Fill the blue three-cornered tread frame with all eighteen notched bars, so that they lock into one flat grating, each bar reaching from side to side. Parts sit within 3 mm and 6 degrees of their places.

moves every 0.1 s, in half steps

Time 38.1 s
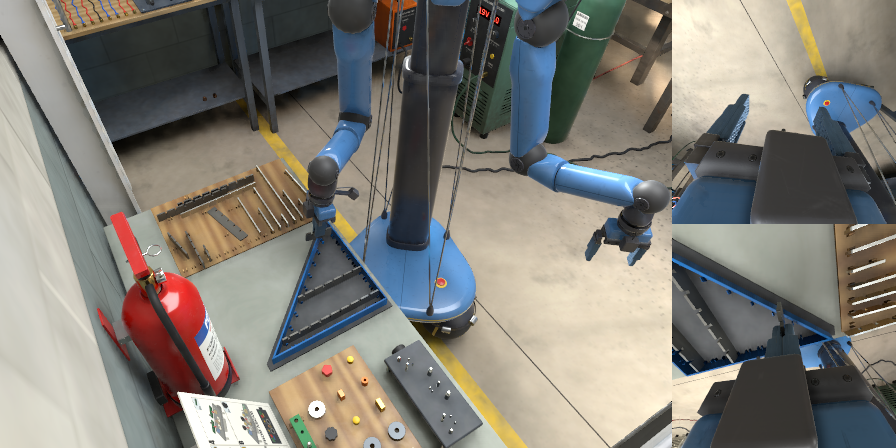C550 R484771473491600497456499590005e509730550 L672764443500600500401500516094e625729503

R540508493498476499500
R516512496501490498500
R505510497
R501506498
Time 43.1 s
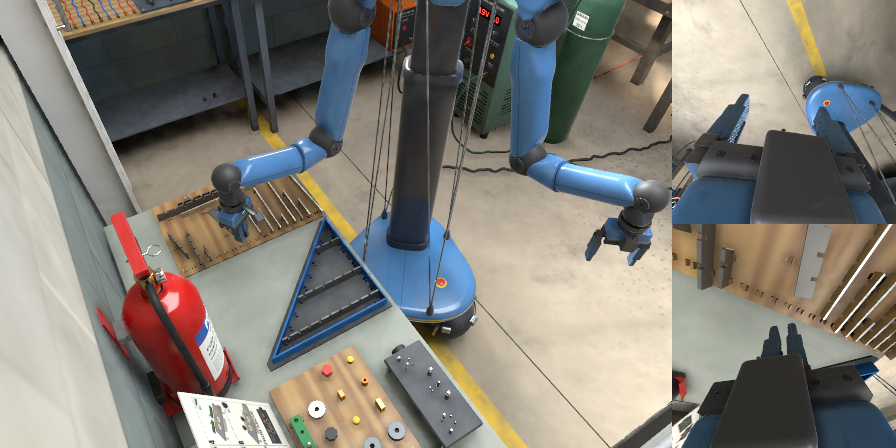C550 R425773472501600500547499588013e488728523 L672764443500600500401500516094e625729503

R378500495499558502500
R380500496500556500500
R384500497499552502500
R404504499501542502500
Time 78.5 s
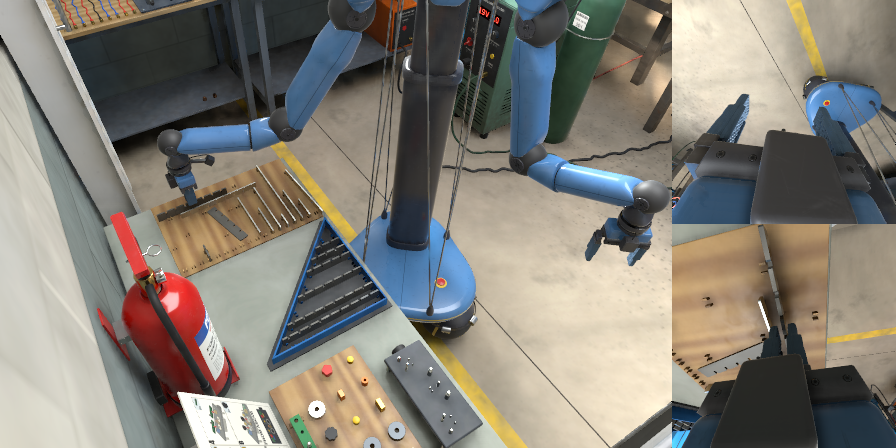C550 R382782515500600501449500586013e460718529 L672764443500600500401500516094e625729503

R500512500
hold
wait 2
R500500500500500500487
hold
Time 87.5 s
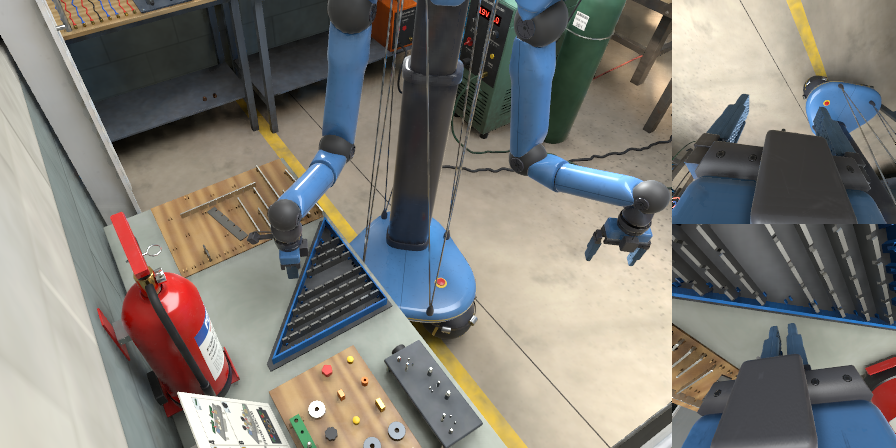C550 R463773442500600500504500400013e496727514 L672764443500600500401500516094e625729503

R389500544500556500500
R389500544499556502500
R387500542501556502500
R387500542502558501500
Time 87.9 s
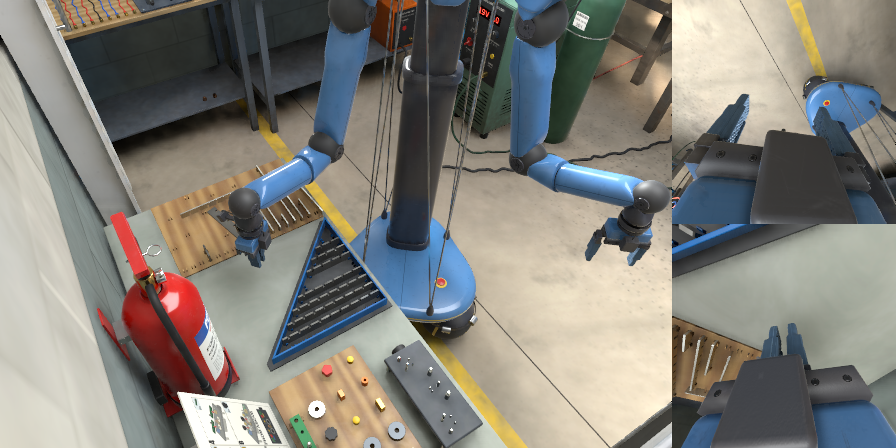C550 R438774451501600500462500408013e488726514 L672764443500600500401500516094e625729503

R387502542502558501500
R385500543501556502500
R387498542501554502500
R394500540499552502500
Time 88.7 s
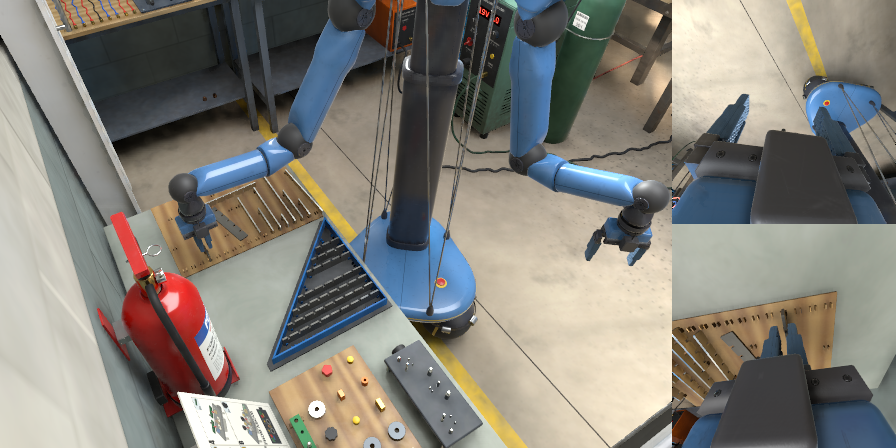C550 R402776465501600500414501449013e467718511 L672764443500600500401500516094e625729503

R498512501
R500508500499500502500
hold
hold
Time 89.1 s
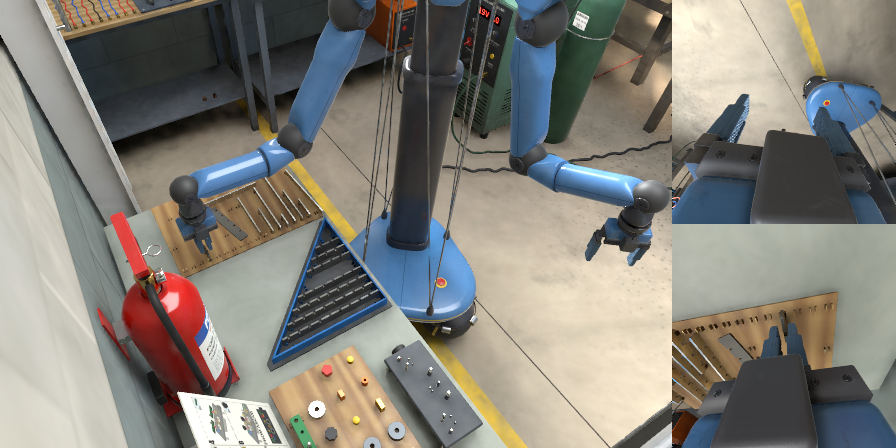C550 R402777465500600500414500449013e467718511 L672764443500600500401500516094e625729503

hold
R500504500
R502512499500502500500
R502522499
R500528500
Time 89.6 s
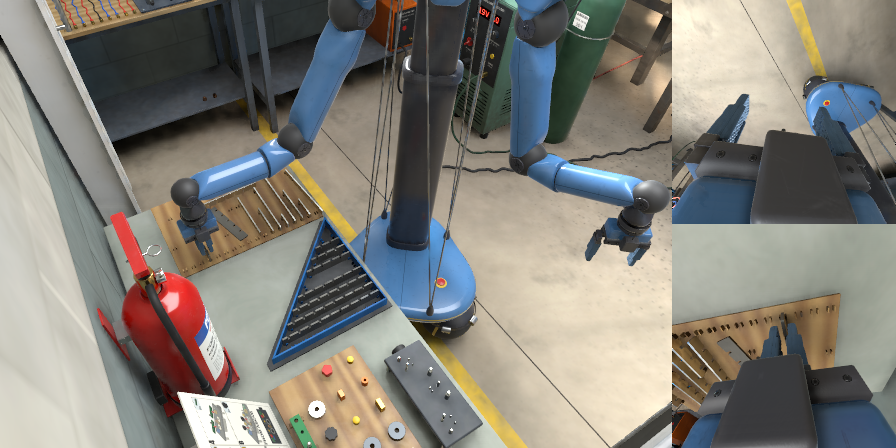C550 R402780465500600500414500449013e468718511 L672764443500600500401500516094e625729503

R499520502
R499510502
R500506500
hold
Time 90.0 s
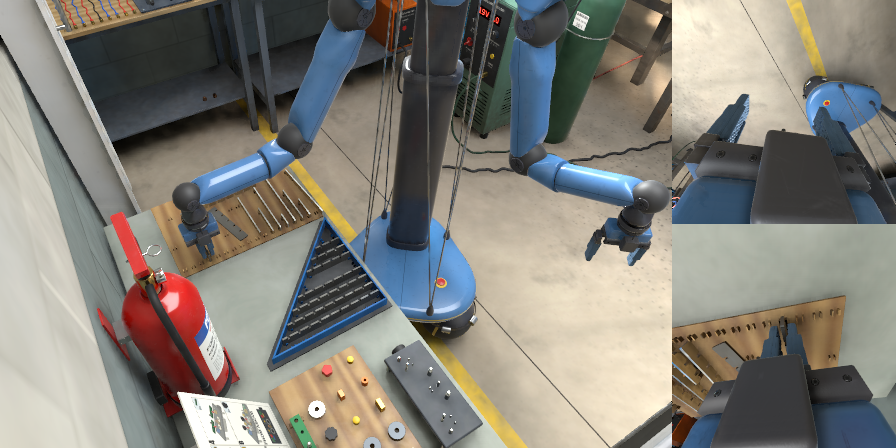C550 R402783465500600500414500449013e467718511 L672764443500600500401500516094e625729503

hold
hold
R500498500500500500487
hold
hold
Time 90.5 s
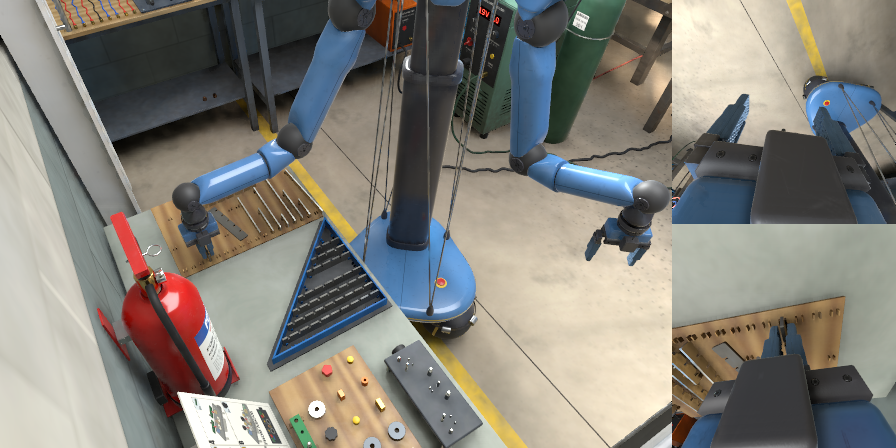C550 R402783465500600500414500449005e467718511 L672764443500600500401500516094e625729503

hold
hold
hold
R500496500
R502486501
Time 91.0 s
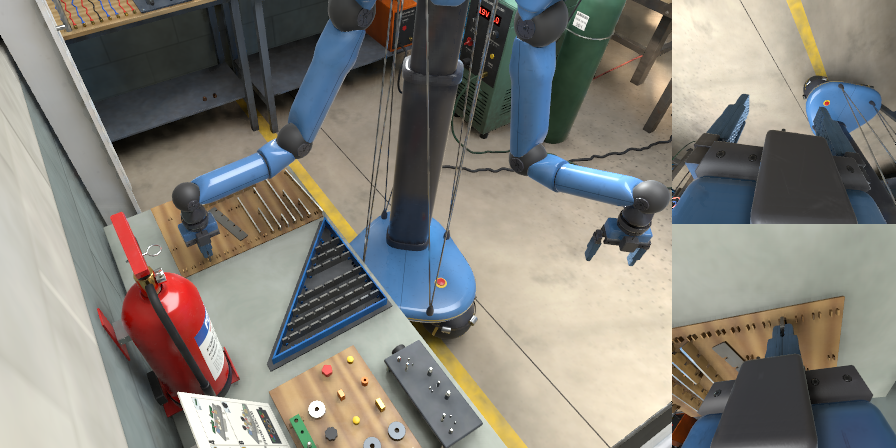C550 R402783465500600500414500449004e467718511 L672764443500600500401500516094e625729503

R502474501
R502462501
R500458500
R500466500
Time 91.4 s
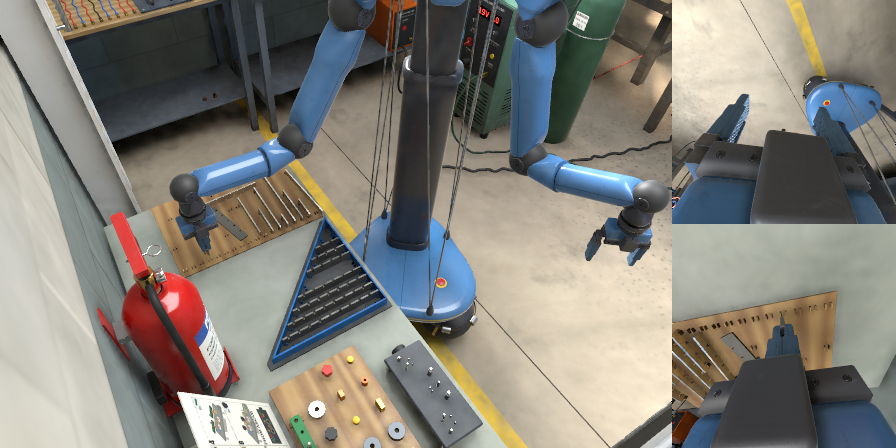C550 R402776465500600500414500449004e468718511 L672764443500600500401500516094e625729503

R500480500
hold
R500498500
hold
hold
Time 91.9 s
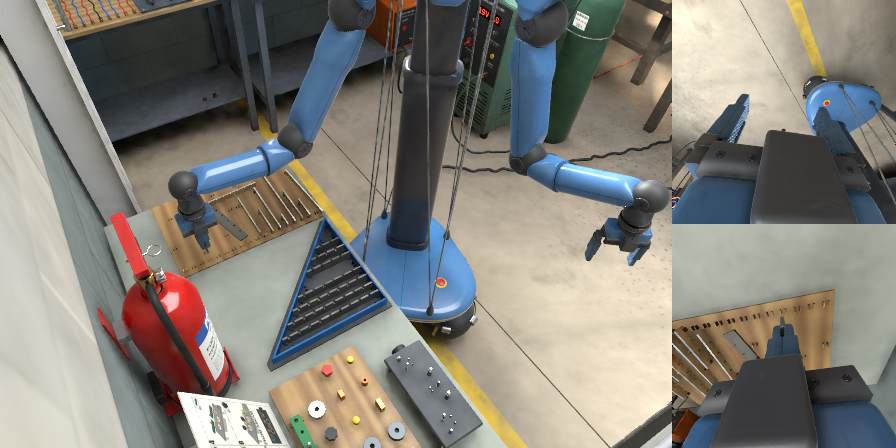C550 R402773465500600500414500449004e468718511 L672764443500600500401500516094e625729503

R508494502500496500500
R519490506500490500500
R547488510502476501500
R577488515503460503500
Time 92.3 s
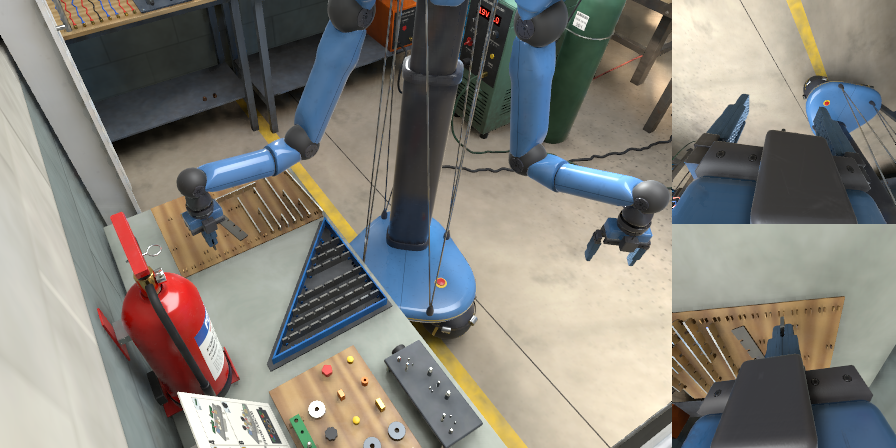C550 R410771467499600501421500438004e472721513 L672764443500600500401500516094e625729503

R600492521505448504500
R616496524505440504500
R620500523503436503500
R622500524503436505500
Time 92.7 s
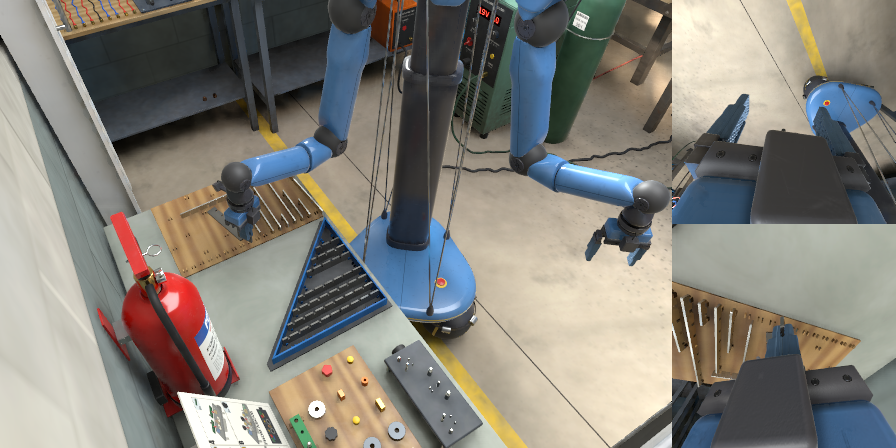C550 R435770472494600502457499410004e491729524 L672764443500600500401500516094e625729503

R622502526503436505500
R622502526503436505500
R622502526501436504500
R622500524501436504500
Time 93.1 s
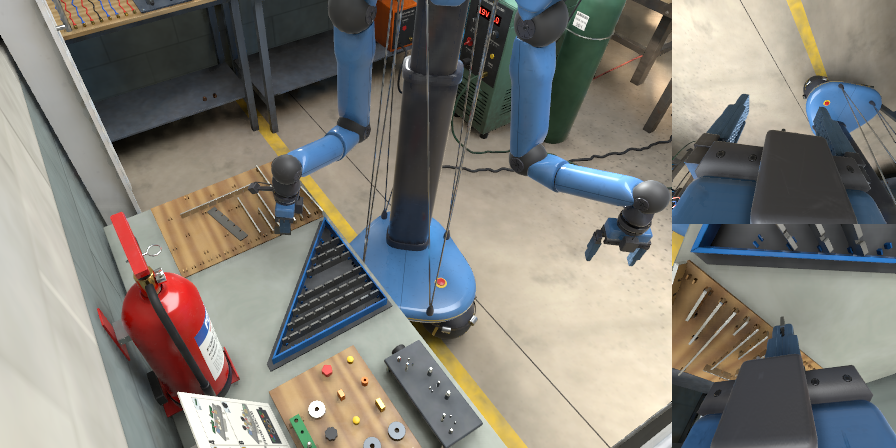C550 R462770477488599499504500400004e508731541 L672764443500600500401500516094e625729503

R621500521498436506500
R615502520498440506500
R595504516499450504500
R572506511498462501500
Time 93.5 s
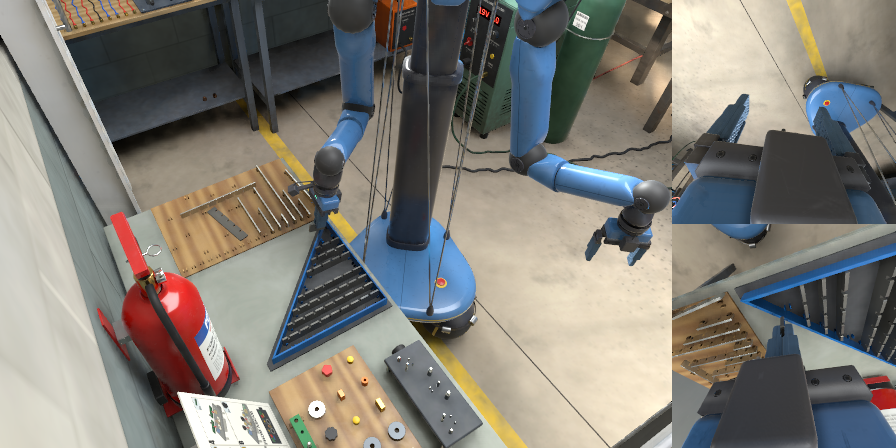C550 R485771481485599493544501410004e512728560 L672764443500600500401500516094e625729503

R544510505498476499500
R520514502501490498500
R506510500
R502506499
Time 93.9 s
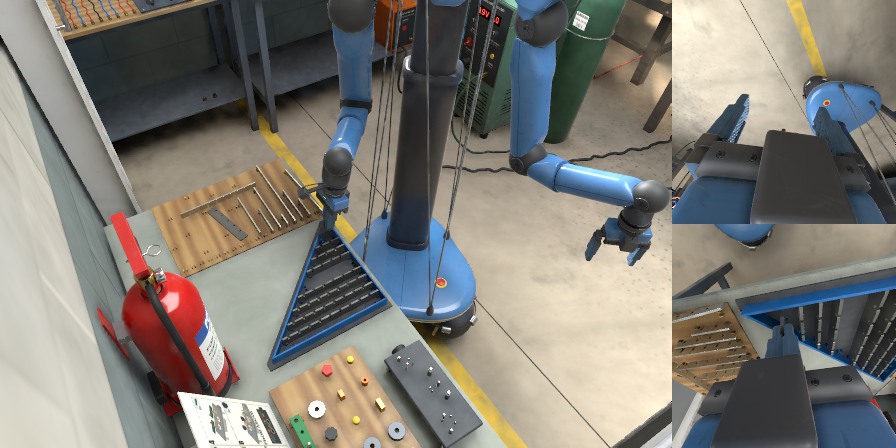C550 R489773482486599492551500414004e510727564 L672764443500600500401500516094e625729503

hold
R500500500
hold
hold
R500506500500498500500
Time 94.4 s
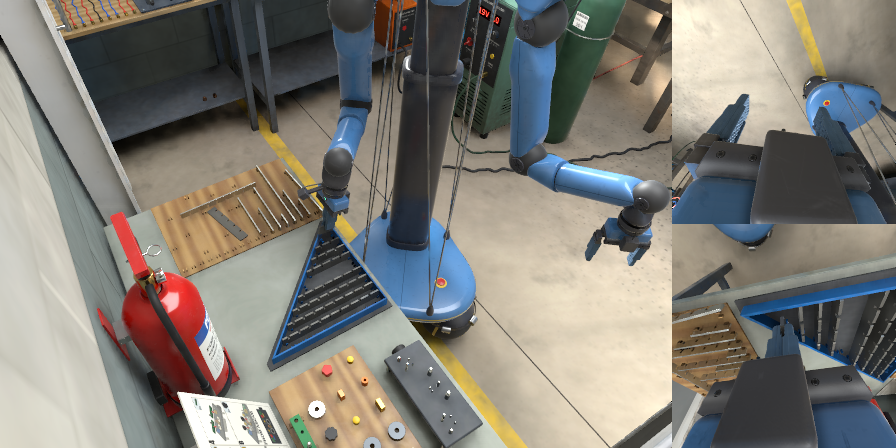C550 R489773482486599492551500414004e510727564 L672764443500600500401500516094e625729503

R500512500
R502514501
R501512502498500501500
R505508504
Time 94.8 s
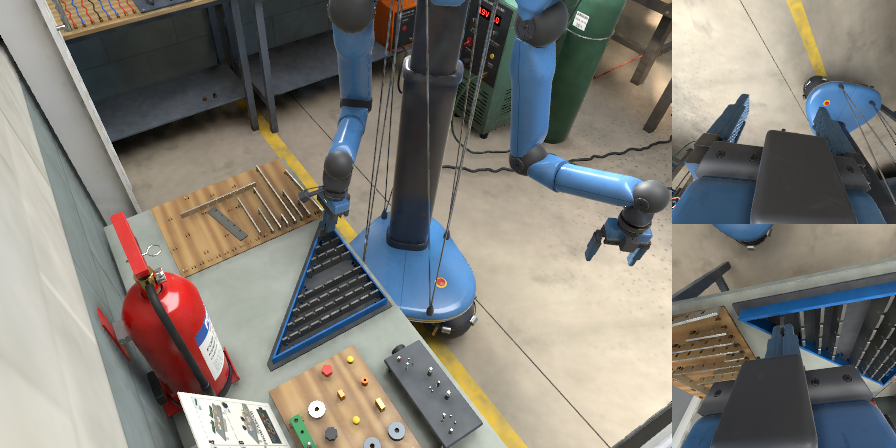C550 R489776482486599491551500414004e510727565 L672764443500600500401500516094e625729503

R507504506501500498500
R503504503507500490500
R498506499512500481500
R498512499512500481500
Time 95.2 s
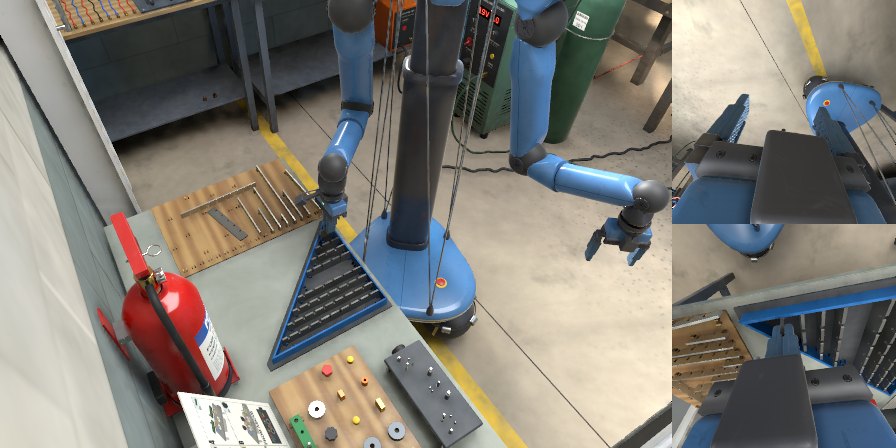C550 R489778482495600496551499414004e511728562 L672764443500600500401500516094e625729503

R498516499508500486500
R498516501504500493500
R498516501503500497500
R498516499
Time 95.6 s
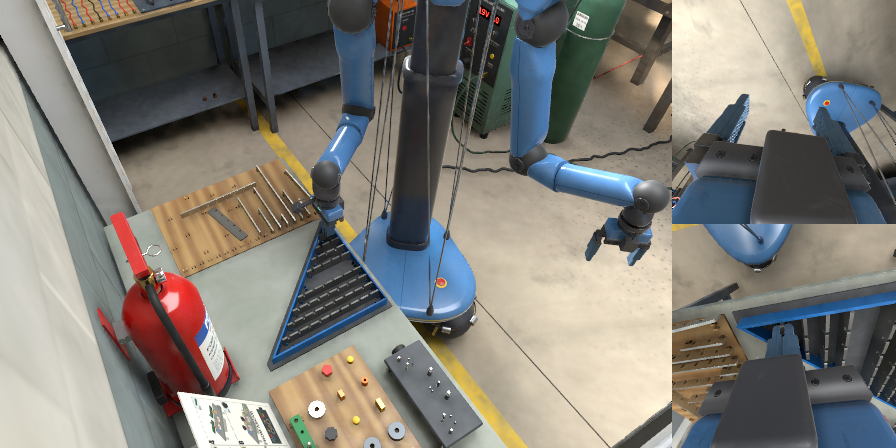C550 R489781482500600500551500414004e512729558 L672764443500600500401500516094e625729503

R500514500
R500510500
R500504500
R500502500
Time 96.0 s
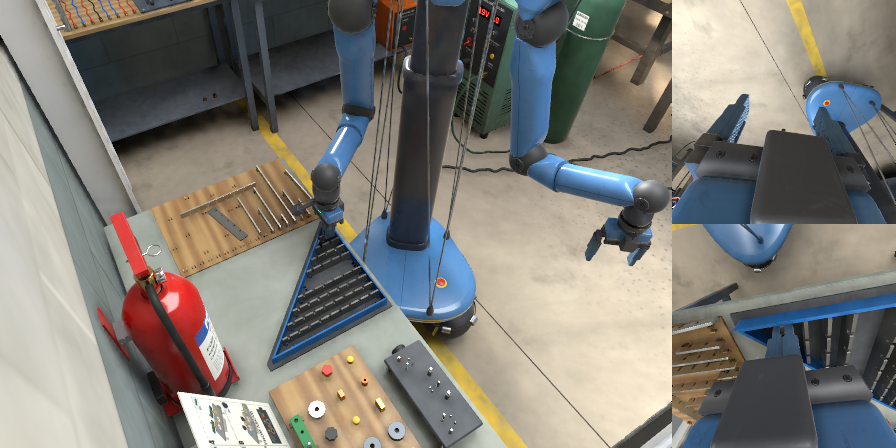C550 R489783482500600500551500414004e512729558 L672764443500600500401500516094e625729503

hold
hold
R500502500500500500514
R500502500500500500509
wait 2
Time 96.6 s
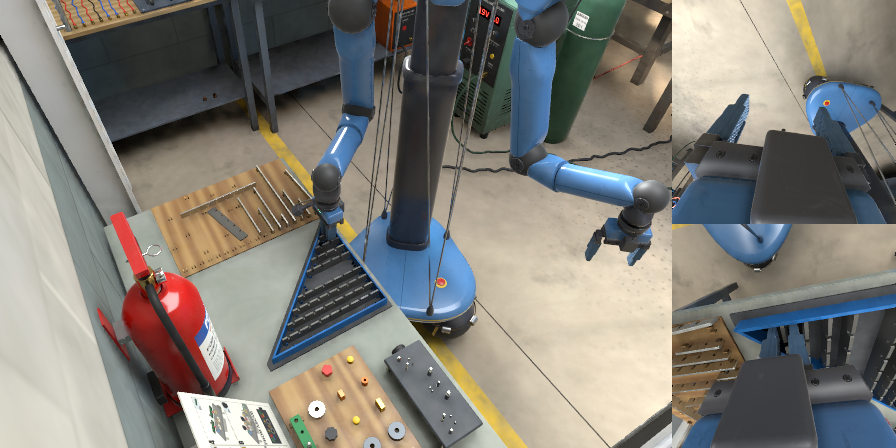C550 R489784482500600500551500414018e512729558 L672764443500600500401500516094e625729503

hold
hold
hold
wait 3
R500496500 L500496500
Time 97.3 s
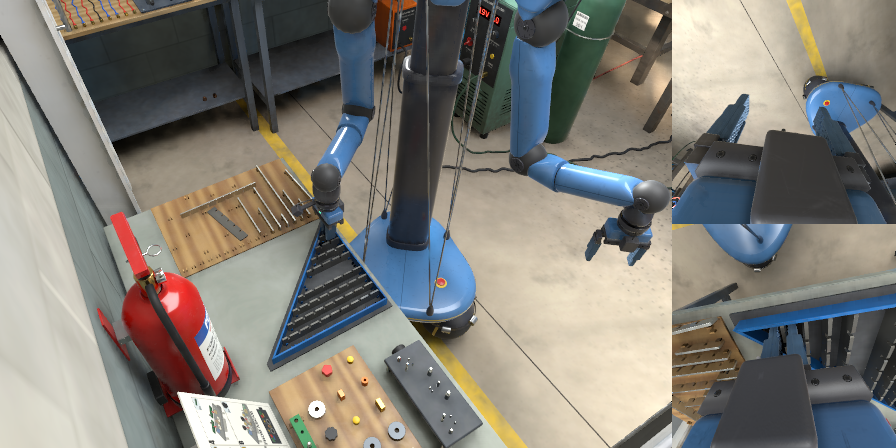C550 R489783482500600500551500414013e512729558 L672764443500600500401500516094e625729503

R500482500e500484500 L500482500e500484500
R500466500e500466500 L500466500e500466500
R500454500e500458500 L500454500e500456500
R499450502e501458498 L499448502e501458498
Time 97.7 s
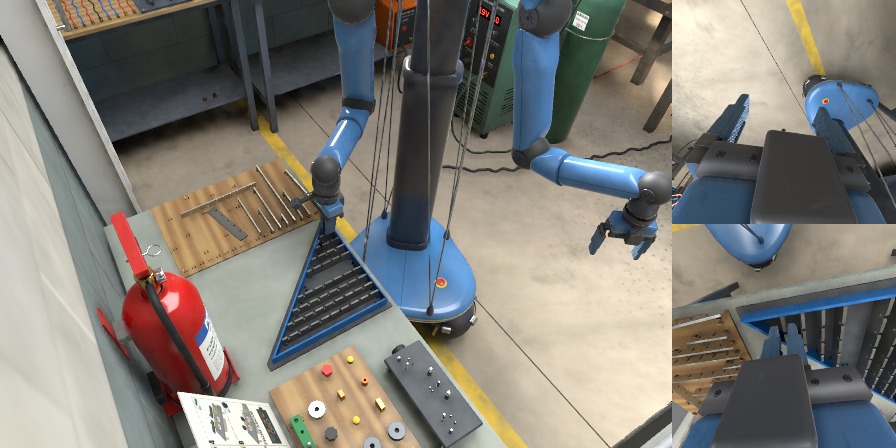C550 R489777482500600500551500414013e512723558 L672757443500600500401500516094e625723503

R500452500e501460498 L500450500e501458498
R500458500e500460500 L500458500e500460500
R500464500e500460500 L500466500e499460502
R500476500e500462500 L500478500e497462503
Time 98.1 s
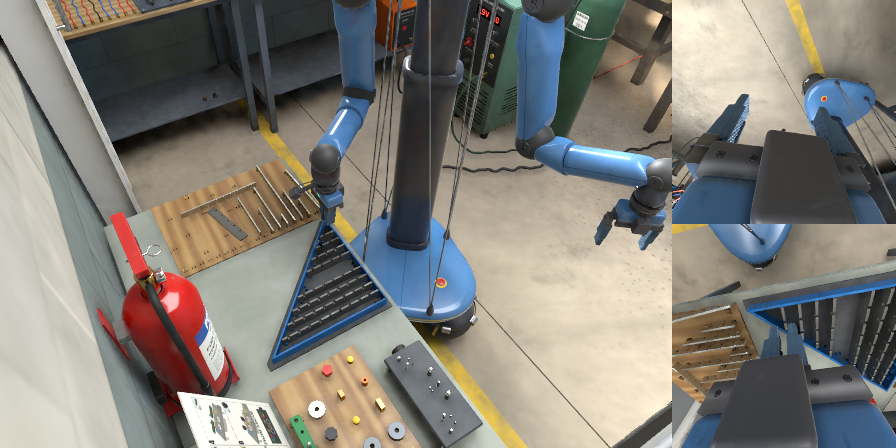C550 R489766482500600500551500414013e512714558 L672746443500600500401500516094e625714503

L500492500
hold
hold
hold
hold
